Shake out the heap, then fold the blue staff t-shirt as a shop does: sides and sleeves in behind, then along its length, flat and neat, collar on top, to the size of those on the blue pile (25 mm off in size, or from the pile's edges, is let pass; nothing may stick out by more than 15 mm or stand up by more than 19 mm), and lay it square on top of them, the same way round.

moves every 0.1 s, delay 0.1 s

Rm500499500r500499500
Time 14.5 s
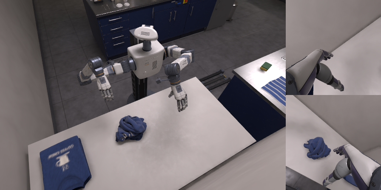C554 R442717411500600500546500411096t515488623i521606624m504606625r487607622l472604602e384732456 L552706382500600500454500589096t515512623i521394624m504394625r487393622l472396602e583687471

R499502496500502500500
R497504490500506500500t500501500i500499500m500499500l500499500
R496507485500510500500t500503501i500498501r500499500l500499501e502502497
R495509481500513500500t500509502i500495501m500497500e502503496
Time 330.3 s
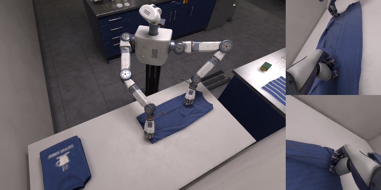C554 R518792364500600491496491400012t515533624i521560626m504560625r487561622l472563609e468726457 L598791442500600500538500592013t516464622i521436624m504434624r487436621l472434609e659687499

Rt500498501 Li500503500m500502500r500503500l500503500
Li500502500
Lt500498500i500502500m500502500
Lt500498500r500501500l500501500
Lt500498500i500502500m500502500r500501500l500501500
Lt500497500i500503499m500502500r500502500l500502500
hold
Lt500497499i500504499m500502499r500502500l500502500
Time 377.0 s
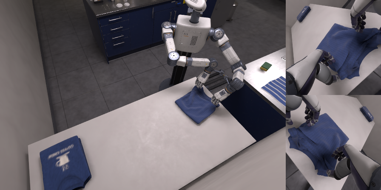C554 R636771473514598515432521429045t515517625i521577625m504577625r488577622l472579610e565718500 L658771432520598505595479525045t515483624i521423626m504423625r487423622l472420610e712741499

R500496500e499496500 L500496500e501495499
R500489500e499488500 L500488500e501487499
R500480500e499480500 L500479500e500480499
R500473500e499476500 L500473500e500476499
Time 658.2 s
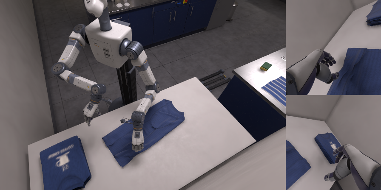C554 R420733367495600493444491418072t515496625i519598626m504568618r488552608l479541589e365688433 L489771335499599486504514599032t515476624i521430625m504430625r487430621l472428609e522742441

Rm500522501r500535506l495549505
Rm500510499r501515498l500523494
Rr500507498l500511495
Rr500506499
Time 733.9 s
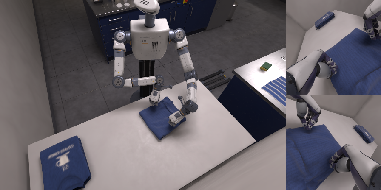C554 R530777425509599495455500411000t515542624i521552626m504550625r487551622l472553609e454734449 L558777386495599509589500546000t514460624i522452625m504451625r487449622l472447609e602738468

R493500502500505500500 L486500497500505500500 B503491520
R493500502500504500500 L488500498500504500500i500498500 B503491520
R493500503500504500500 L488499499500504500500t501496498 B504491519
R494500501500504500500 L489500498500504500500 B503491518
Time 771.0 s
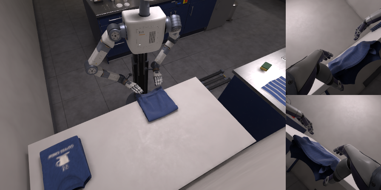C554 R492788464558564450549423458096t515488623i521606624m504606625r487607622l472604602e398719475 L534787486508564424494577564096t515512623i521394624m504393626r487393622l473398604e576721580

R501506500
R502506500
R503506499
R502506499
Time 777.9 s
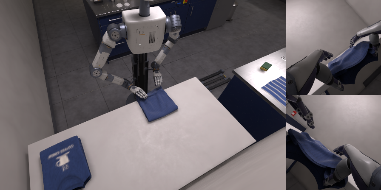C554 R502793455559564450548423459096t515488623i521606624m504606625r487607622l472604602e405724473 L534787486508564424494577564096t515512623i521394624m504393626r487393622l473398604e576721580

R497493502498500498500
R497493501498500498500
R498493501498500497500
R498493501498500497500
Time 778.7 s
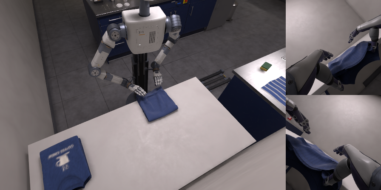C554 R500787456562557447543418463096t515488623i521606624m504606625r487606622l472604602e403722473 L534787486508564424494577564096t515512623i521394624m504393626r487393622l473398604e576721580

R498494500
R498494500t500503501m501500500r500497500l500497502
R498495500t500502500i500499500m500498500r500499500l500499501
R498495500t500501500i500498500m501500500r500497500l500498501
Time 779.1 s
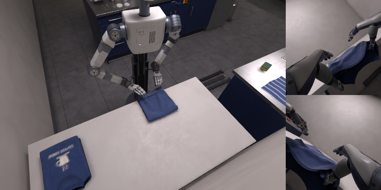C554 R499784456563557446543418463096t515490624i521603625m504604625r487604622l472603603e401721473 L534787486508564424494577564096t515512623i521394624m504393626r487393622l473398604e576721580

R498495500t500505501i500496501m500498500r500494500l500496502
R498495500t500502500i500499500m500499500r500497500l500498501
R498495500t500506501i500497501r500497500l500497501
R498494500t500501500i500498500m500496500r500501500l501500500
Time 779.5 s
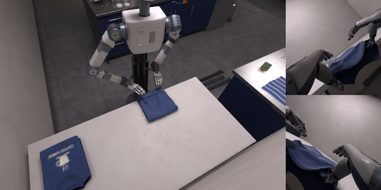C554 R499782456563557446543418463092t515495625i521600626m504603625r488599622l472599605e400720472 L534787486508564424494577564096t515512623i521394624m504393626r487393622l473398604e576721580

R498494500t500503501m500498500r500497500l500498501
R498495500t500499500m500497500r500501500l500501500
hold
R499499500
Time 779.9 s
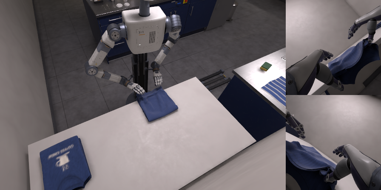C554 R498780456563557446543418463087t515497625i521598626m504600625r488597622l472598606e398718472 L534787486508564424494577564096t515512623i521394624m504393626r487393622l473398604e576721580

hold
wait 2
Rt500501500m500499500r500494500l500496502
R499501500t500506501i500497500m500498500
R499502501t500503500i500496500m500495500r500496500
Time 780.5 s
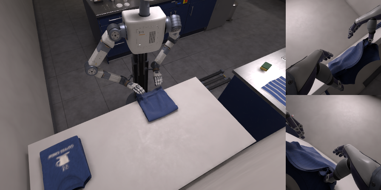C554 R497780456563557446543418463087t515496625i521598626m504598625r488596622l472597606e398718472 L534787486508564424494577564096t515512623i521394624m504393626r487393622l473398604e576721580

R499502501t500502499i500496500m500495500r500497500l500497501
R499502501t500501499i500496500m500495500
R499502501t500503500i500496500m500495500r500496500l500497501
R499502501t500505500i500496500m500495500
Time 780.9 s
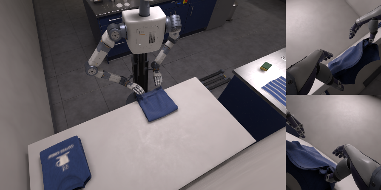C554 R497781456563557446543418463077t515500624i521592626m504592625r488592622l472593608e398718472 L534787486508564424494577564096t515512623i521394624m504393626r487393622l473398604e576721580

R498502501i500496500m500495500r500495500l501496501
Rt500504500i500496500m500496500
R499502501t500504500i500496500m500495500r500495500l500495501
R499502501t500504500i500496500
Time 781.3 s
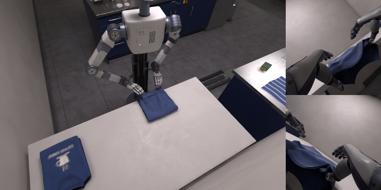C554 R496781457563556446543417463067t515505625i521587626m504587625r488587622l473589609e398718473 L534787486508564424494577564096t515512623i521394624m504393626r487393622l473398604e576721580

R499502501t500504500i500496500m500495500r500495500l500495500
R498502501t500504500i500496500
R499502501t500504500i500496500m500495500r500495500l500496500
R499502501t500504500i500496500
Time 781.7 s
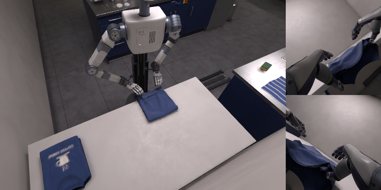C554 R496782457563557446543418463056t515510625i521582626m504581625r488581622l473583609e398719473 L534787486508564424494577564096t515512623i521394624m504393626r487393622l473398604e576721580

R499502501t500504500i500495500m500495500r500495500l500496500
R499503501t500504500i500495500
R499503501499500499500t500504500i500494500m500495500r500495500l500496500
R499502500t500505500l500496500
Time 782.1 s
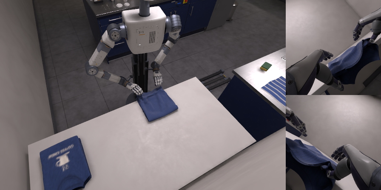C554 R495783457563556446543417463046t515515625i521576626m504575625r488576622l472578609e399719473 L534787486508564424494577564096t515512623i521394624m504393626r487393622l473398604e576721580

R499502500500500500500t500505500i500495500m500495500r500496500l500495500
R499502501t500505500r500497500
R499503501t500505500i500495500m500496500r500495500l500495500
R499503501t500505500
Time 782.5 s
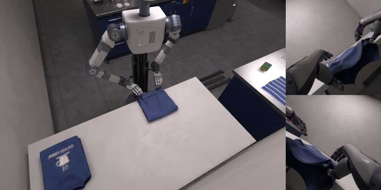C554 R495784458563556446543417464034t515521625i521570626m504570625r488571622l472573609e399719473 L534787486508564424494577564096t515512623i521394624m504393626r487393622l473398604e576721580

R499502501t500505500i500495500m500495500r500495500l500495500
R499502501t499505500
R499503501t500503500m500499500r500494500l500493500
R499503501t500508498i500495498m500498499r500493500l500493500
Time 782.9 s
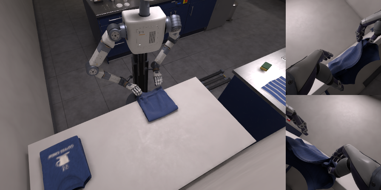C554 R495785458563556446543417464023t515526625i521565626m504565625r488565622l472567609e399720474 L534787486508564424494577564096t515512623i521394624m504393626r487393622l473398604e576721580

R499503501t500506500i500495500m500495500r500496500l500496500
R499502500
R499502500t500502500i500497500m500496500r500498500l500498500
R499503500t500505500i500496500m500496500
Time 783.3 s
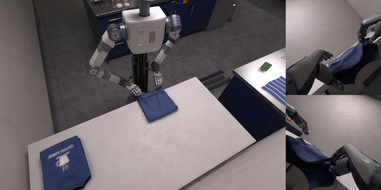C554 R494786458563556446543417464013t515532625i521560626m504561625r488560622l472562609e400720474 L534787486508564424494577564096t515512623i521394624m504393626r487393622l473398604e576721580

R499503501t500506498i500496499m500499499r500495500l500495500
R499503501t501511497i500494498m500498499r500495500l500495500
R499502501t501514495i500491497m500496498r500495500l501495500
Rm500496499
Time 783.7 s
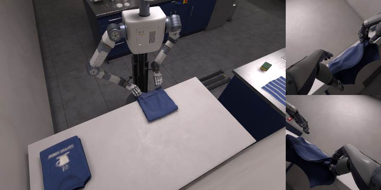C554 R494787458563556446543417464006t516536624i521557625m504558625r488555622l472556609e400721474 L534787486508564424494577564096t515512623i521394624m504393626r487393622l473398604e576721580

R500501500
hold
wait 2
L500501500
Rm500497499 L500503498499500500500
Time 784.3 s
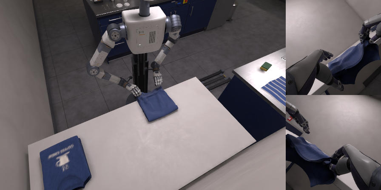C554 R494788459563556446543417464005t516537624i521557625m504557625r488553622l473554609e400721474 L534787486508564424494577564096t515512623i521394624m504393626r487393622l473398604e576721580

Rt501513496 L499504496498500500500
L499505496498500500500
Rr500499500 L499505496
Rl500499500 L499504496498500500500
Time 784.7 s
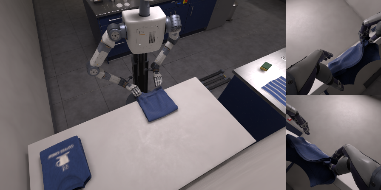C554 R494788459563556446543417464005t516537624i521557625m504557625r488553622l473554609e400721474 L534788485508563423494578562096t515512623i521394624m504393626r487393622l473398604e575723578

Rm500497499 L500504495
L500504495498500500500
Ri499491497 L500504495
L500503495498500500500
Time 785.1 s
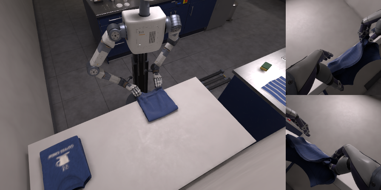C554 R494787459563556446543417464005t516537624i521557625m504557625r488552622l473553609e400721474 L534790483508561421494579561096t515512623i521394624m504393626r487393622l473398604e574725576

L501502495498500500500
L501502495498500500500
L500501494
L500500493
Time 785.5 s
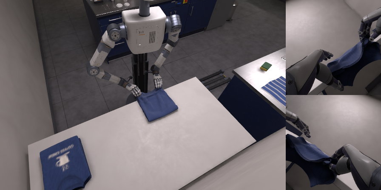C554 R494788459563556446543417464005t516537624i521557626m504557625r488552622l473553609e400721474 L534791481508559419494581558096t515512623i521394624m504393626r487393622l473398604e574726574

L501500494
L501500494499500500500
L501499494
L501499494
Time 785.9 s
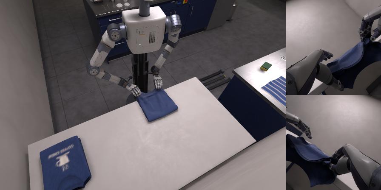C554 R494788458563556446543417464005t516537624i521557626m504557625r488552622l473553609e400721474 L534791478508558419494581558096t515512623i521394624m504393626r487393622l473398604e574727572

L501499494
L502500494
L502499494499500500500
L502499494
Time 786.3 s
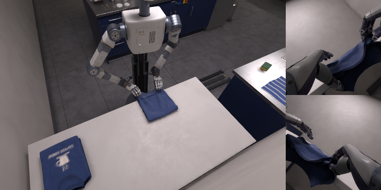C554 R494788459563556446543417464005t516537624i521557626m504557625r488552622l473553609e400721474 L535791476508558419494582557096t515512623i521394624m504393626r487393622l473398604e574728571

L501499494
L501499494499500500500
L501499494e497502499
L501499495
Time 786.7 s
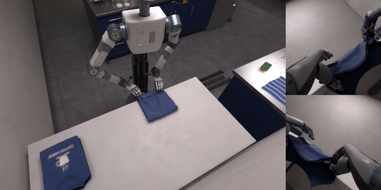C554 R494788459563556446543417464005t516537624i521557626m504557625r488552622l473553609e400721474 L535790473508557418494582556096t515512623i521394624m504393626r487393622l473398604e574729570

L501499496499500500500
L501497498
L501496499
L501495499
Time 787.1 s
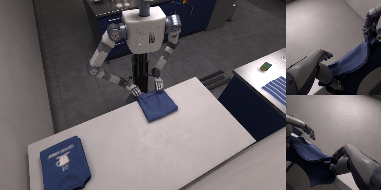C554 R494788459563556446543417464005t516537624i521557626m504557625r488552622l473553609e400721474 L536790472508555417494583555096t515512623i521394624m504393626r487393622l473398604e574729570

L500495500
L500494500
L500494500
L501494500
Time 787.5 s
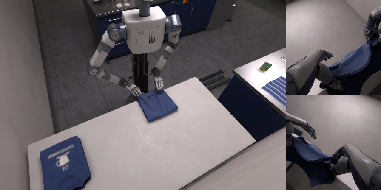C554 R494788458563556446543417464005t516537624i521557626m504557625r488552622l473553609e400721474 L536787472508556417494583555096t515512623i521394624m504393626r487393622l473398604e575728571

L501494500
L501494500
L500494500
L500494500t500499501i500502501m500502500r501501500l499498499
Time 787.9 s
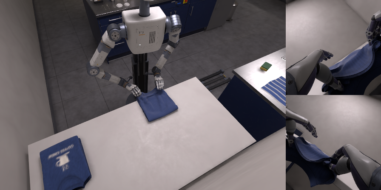C554 R494788458563556446543417464005t516537624i521557626m504557625r488552622l473553609e400721474 L536785472508556417494583555096t515512623i521394624m504393626r487393622l473398604e576727572

L500494500
L501494500t500493502m500501500r500505500l499501501
L501494501t500498501i500502501m500502500r500502500l499500500
L501494501t500497501i500503501m500500499r500505500l500504502
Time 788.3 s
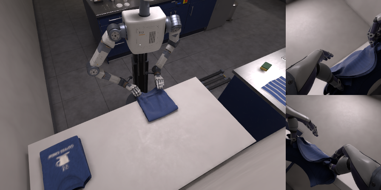C554 R494788458563556446543417464005t516537624i521557626m504557625r488552622l473553609e400721474 L536783472508556417495583555096t515509624i521396625m504395626r488396622l472398603e576727573

L501495501t500494501i500505501m500501500
L501495500t500499500i500499500
L501495500t500496501i500499500m500502501r500502500
L501495501t500501499i500498499m500505500r500501500
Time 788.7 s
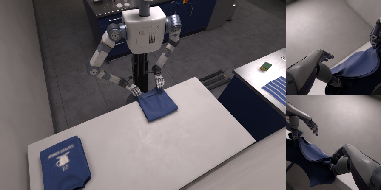C554 R494788459563556446543417464005t516537624i521557626m504557625r488552622l473553609e400721474 L537780472508556417494583555090t515504625i521402627m504396625r488400622l472401605e577726574

L501495501i500501499
L501495501t500503500i500500499m500499500r500502500l500501501
Lt500495501i500502500m500501500r500504500l500503501
Lt500501500i500501500r500499500l500499500
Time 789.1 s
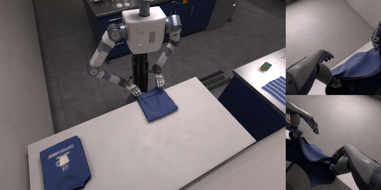C554 R494788459563556446543417464005t516537624i521557626m504557625r488552622l473553609e400721474 L537778472508556417494583555089t515505624i521401625m504400626r488402622l472401605e578725575

Lt500501500
hold
hold
hold
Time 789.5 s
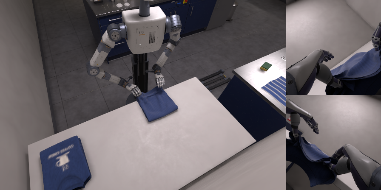C554 R494788459563556446543417464005t516537624i521557626m504557625r488552622l473553609e400721474 L537778472508556417494583555089t515505625i521402625m504401625r488401622l472402606e578725575

Li500501500m500501500l500501500
L500501500t500499500i500502500r500506500l500504502
L500502501t500494501i500504501m500502500
L500502502t500497500i500503500m500505500r500504500l500499500
L500502502t500498499i500504500r500503500l500501500
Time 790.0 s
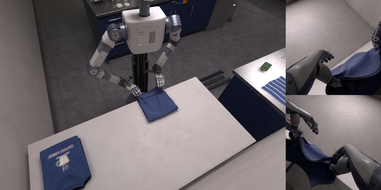C554 R494788458563556446543417464005t516537624i521557626m504557625r488552622l473553609e400721474 L537778473508555417494583555083t515502625i521405626m504403625r488406622l472406608e578725575

L500502502t500499499m500505500
Lt500497500i500504500m500505500r500504500l500502501
L499502501t500495500i500504500m500505500
L499502502i500504500m500505500r500504500l499502500
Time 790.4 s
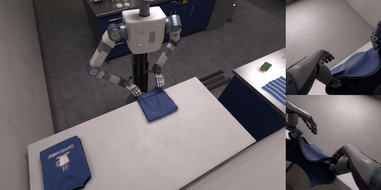C554 R494788459563556446543417464005t516537624i521557626m504557625r488552622l473553609e400721474 L537779473508555417494583555075t515499625i521410626m504410625r488410622l473410609e578725575

L500502502t500496500i500504500m500504500r500504500
L500502502t500496500i500504500m500505500r500504500l500504500
L500502501t500496500i500504500r500504500
L500502501t500496500i500504500m500505500r500505500l500504500
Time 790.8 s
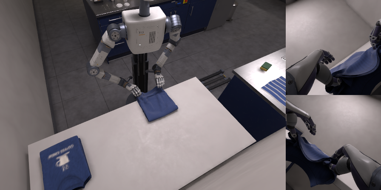C554 R494788459563556446543417464005t516537624i521557626m504557625r488552622l473553609e400721474 L537780474508555417494583555064t515494625i521415626m504415625r488415622l472414609e578725575

L500502501t500496500i500504500
L500502502501500500500t500496500i500505500m500505500r500505500l500504500
L500502502t500496500i500504500e496499503
L500502502t500496500i500505500m500505500r500505500l500504500
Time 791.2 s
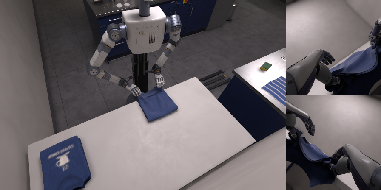C554 R494788458563556446543417464005t516537624i521557626m504557625r488552622l473553609e400721474 L537781474508556418494583556054t515489625i521421626m504421625r488420622l472419609e578725575

L500502502t500496500
L500502501t500495500i500505500m500505500r500505500l500505500
L500503501t500495500
L500503501t500495500i500505500m500505500r500505500l500505500
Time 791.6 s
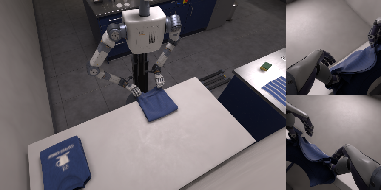C554 R494788459563556446543417464005t516537624i521557626m504557625r488552622l473553609e400721474 L537782475508556418494583556043t515484625i521426626m504426625r488426622l472424609e577725576

L500502502t500495500
L500502502t500495500i500505500m500504500r500504500l500505500
L500503502t500495500m500503500
L500503502t500495500i500505500m500505500r500505500l500505500
